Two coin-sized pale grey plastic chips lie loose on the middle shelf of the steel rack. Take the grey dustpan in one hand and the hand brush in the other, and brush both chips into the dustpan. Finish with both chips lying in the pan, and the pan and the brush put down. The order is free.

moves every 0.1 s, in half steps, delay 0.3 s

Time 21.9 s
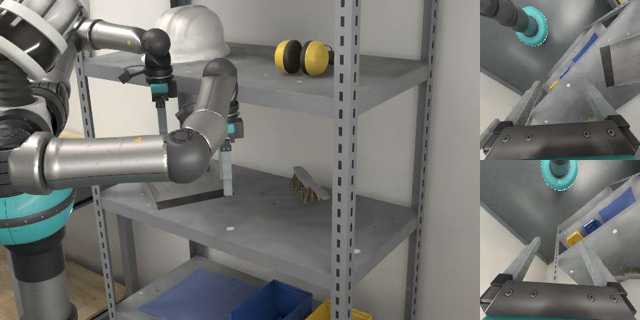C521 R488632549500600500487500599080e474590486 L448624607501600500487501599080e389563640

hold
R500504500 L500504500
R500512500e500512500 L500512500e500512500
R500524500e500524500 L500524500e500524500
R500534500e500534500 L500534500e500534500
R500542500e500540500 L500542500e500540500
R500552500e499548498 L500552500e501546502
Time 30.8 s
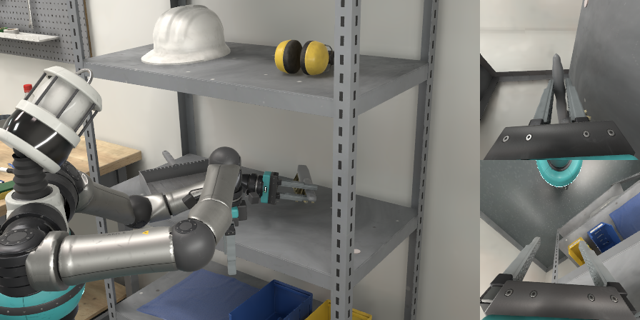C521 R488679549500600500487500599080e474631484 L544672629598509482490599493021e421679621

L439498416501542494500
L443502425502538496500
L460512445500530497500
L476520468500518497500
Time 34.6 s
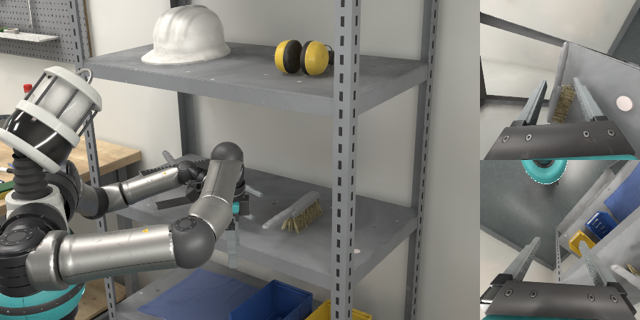C521 R491675553502600507507493599080e474630485 L504673616582523448460589477054e392676633

R519480523512532495500 L475482539470464555500
R519482526513532497500 L473484543471462553500
R517484527513534500500 L471488550473456548500
R518486532515536503494 L469496559475450542500
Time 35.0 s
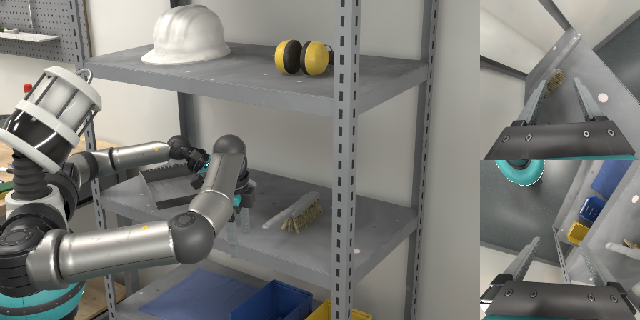C521 R495671558507599515531484594080e473628486 L499669624579548462439558447054e385653642

R519488536518538503500 L467504574478442533500
R519490539519540505492 L464512582484436528500
R517490540522540505500 L463512585486434527500
R519490539522540505495 L463514585488432526500
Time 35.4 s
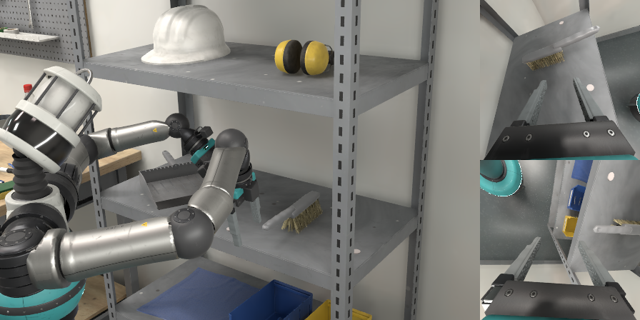C521 R499668565511597523555475580074e473627489 L493667636570567476448524418054e385641644

R519490539521538506500 L463512585488432526500
R520490540521538506496 L461512584488432526500
R520490540521540506500 L458512584488434526500
R521492538522540505495 L458512581489434525500
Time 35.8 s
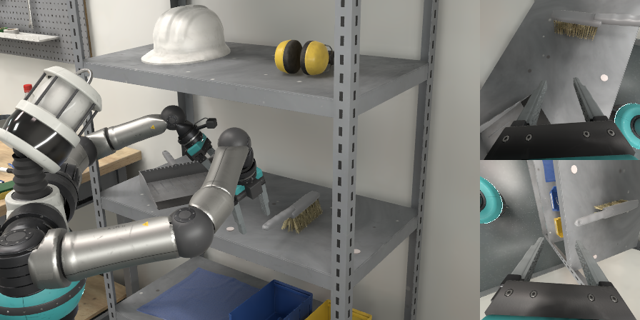C521 R504665573516593534577467554064e473628491 L485670655561579501491508401054e385643644

R519492539524540507500 L457510580488432523500
R519494539522538508500 L454508579494432518500
R518498537520536509500 L448506579502432512500
R515502534522532511500 L443504578510432502500
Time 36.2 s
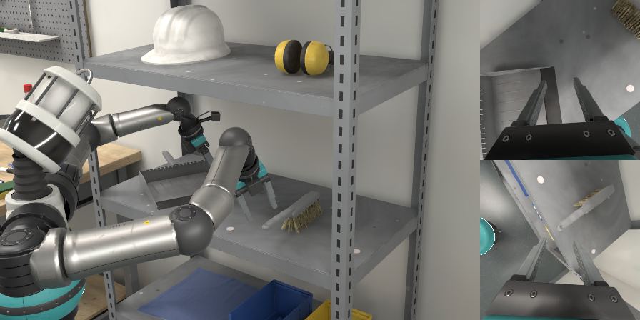C521 R508664581522588541589464528055e472629495 L477673671543589516534501406054e388632645

R515504534526530512500 L439500576516432497500
R515508534526530512500 L437500575520432496500
R514508533524530514500 L436498576523430494500
R514508533524528514500 L435498575523430494500
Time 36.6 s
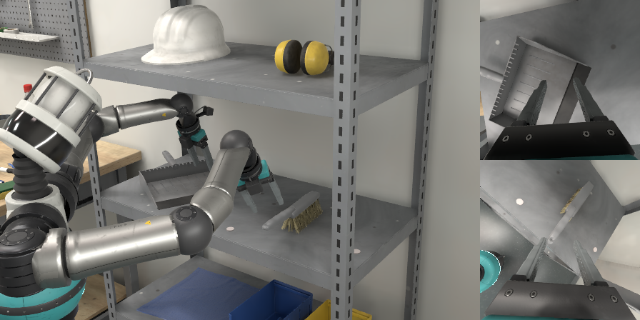C521 R512663590529582549595471493055e472631499 L465674691520592535580505440054e391625644

R514508533523528512500 L433498573522430495500e519484498
R514508533523528512500 L436496571522432495500
R514508530523528512500 L438498566522436495500
R510506525519522510500 L448496553517448496500
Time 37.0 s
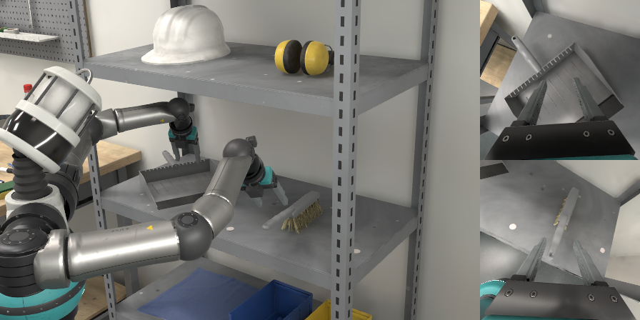C521 R515665597533575557593484468055e471635501 L451674708500584554599506490054e390627644

R508504516514516507500 L465496536513464497500
R506502511508510504500 L482498520509478498500
L494500508
hold
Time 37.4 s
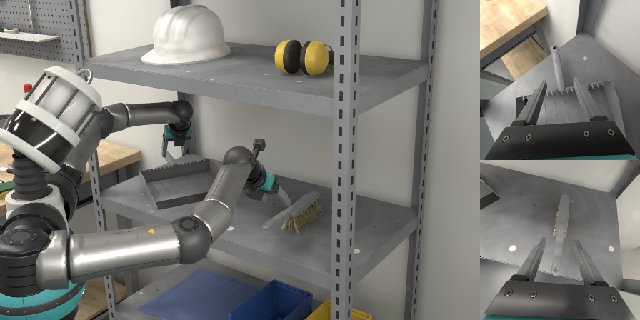C521 R518666603538569562586498450055e470639505 L438674721478577560594501533054e398622643

hold
hold
R501504502 L503500500505500503500
R501510502500502500500 L506500501512500505500
R503512503500504500500 L506500501515502506500
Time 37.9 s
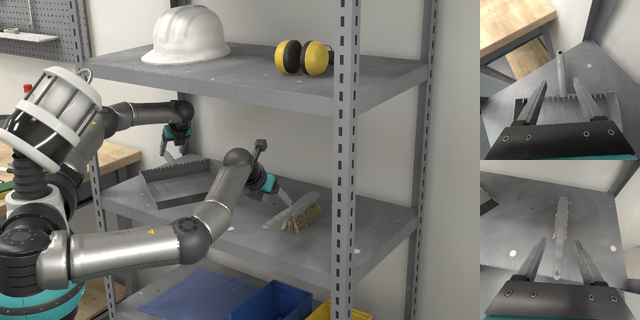C521 R518667604539568562585500447055e470640506 L437674723474575560592500539054e402621642

R501512504 L506500501512502505500
R501514504 L501508504508500504500
R504520505 L499516508
R508532509 L494528515
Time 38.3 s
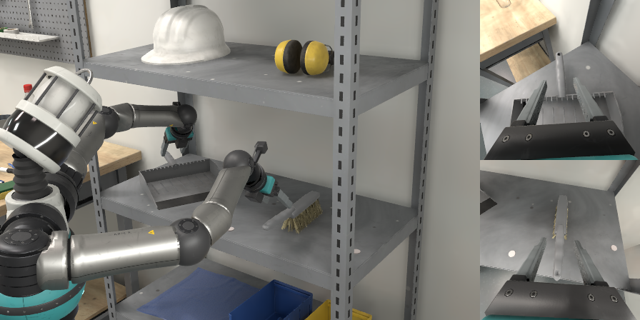C521 R519668604540568562584500446055e470641506 L438674723472570566592500539054e402621642

R509542514 L492538519
R508548516 L491542520
R510546515 L492540519
R506536511 L494532515
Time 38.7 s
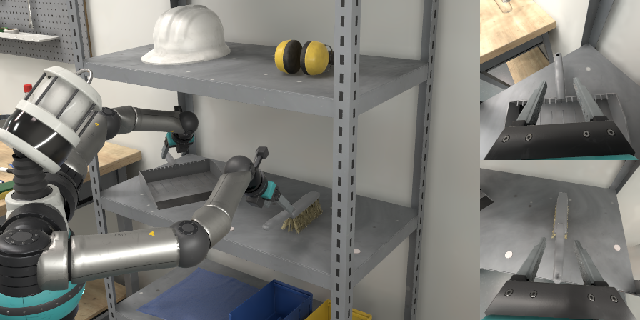C521 R519673605540568562584500445055e469643508 L437677725471567568592500539054e404622642

R505522506 L496520511
R503510503 L498508504
hold
R500500500
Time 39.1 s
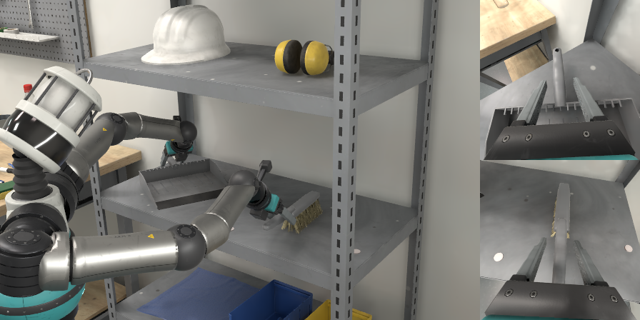C521 R521683609540568561584500446055e467647512 L436686729471567568592500539054e408626642

R500500500500500500460 L500500500500500500460
R500500500500500500460 L500500500500500500460
R500500500500500500460 L500500500500500500460
L500500500500500500460
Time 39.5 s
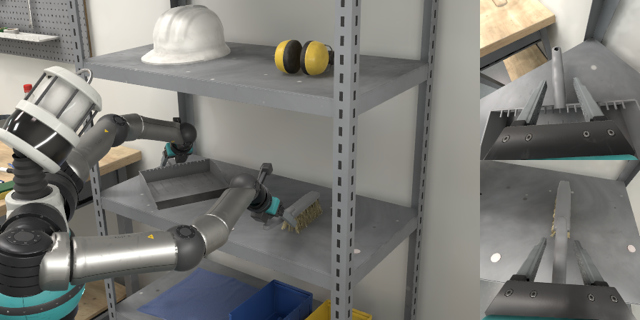C521 R521684609540568562584500446055e466647512 L435687729471567568592500539054e408627642

L500500500500500500466
hold
R500500500500500500460
R502500499500500500460
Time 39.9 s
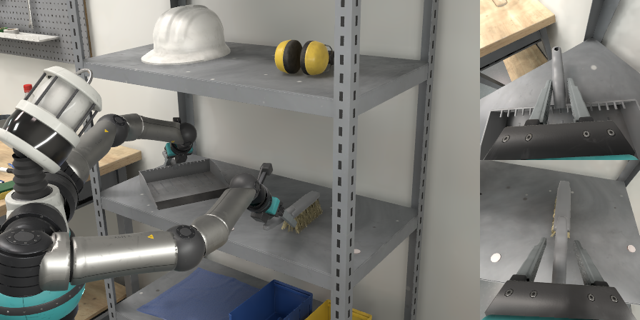C521 R521684609540568562584500446055e466647512 L435687729471567568592500539025e408627642

R502500499500500500466
hold
hold
hold
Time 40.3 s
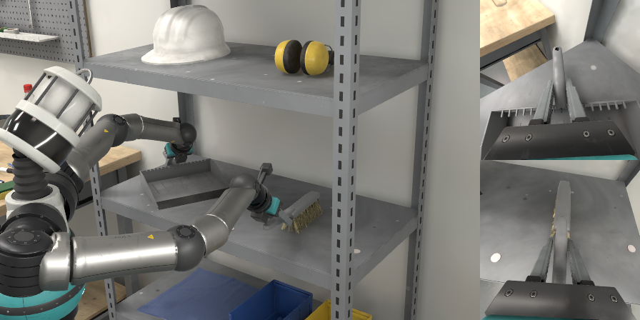C521 R521684609540568562584500446025e466647512 L435687729471567568592499539021e408627642

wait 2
R500488500500502500500 L499490498
R502474496500504500500 L501480494498498501500
R507460484500514500500 L507474476499492498500
R515456467500524497500 L511470457499484498500
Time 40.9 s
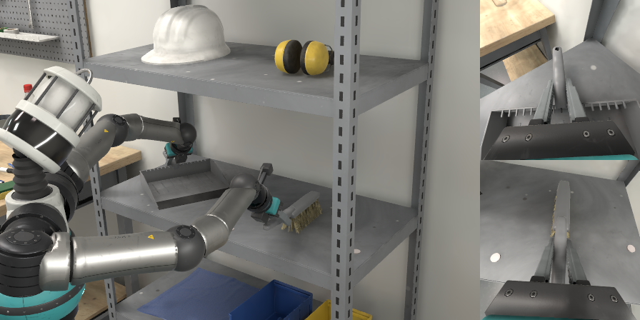C521 R522684609540568561584500445022e466647512 L435687729471567568592500539021e408627642

R525462451502536496500 L516476435499476498500
R532474438500546497500 L519488417499468498500
R534486431500550500500 L515496408498466501500e525488490
R531492431502546499500 L506500404497468500500
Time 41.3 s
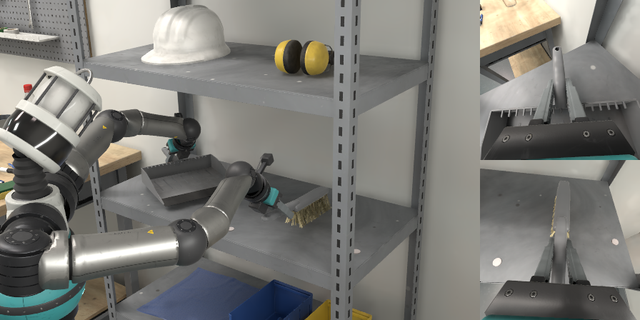C521 R524676604548569554575499434022e468643510 L437681723466567566588500547021e408624641

R529500432500538497500 L492502403499470498500
R529506432499532498500 L481500399499470498500
R531512433499530498500 L474502397497470500500e484482500
R529514435499526498500 L471504402497472500500e489476496
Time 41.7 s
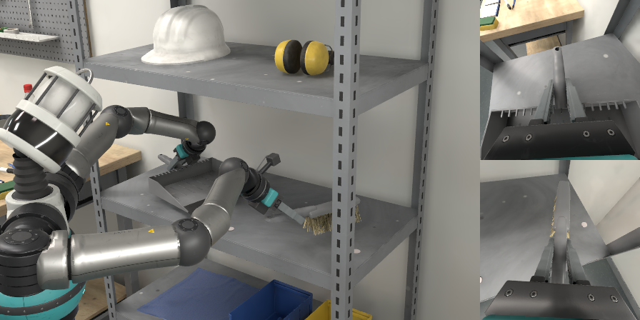C521 R531674589565568534547499412022e470641506 L439681703451567556575499566021e412620639

R525512443500522497500 L473508414499476498500e496470493
R520510452500518497500 L477512425499480498500e504474492
R513506471499512498500 L485518450498486501500e508488494
R506504485499506498500 L491524474498492501500
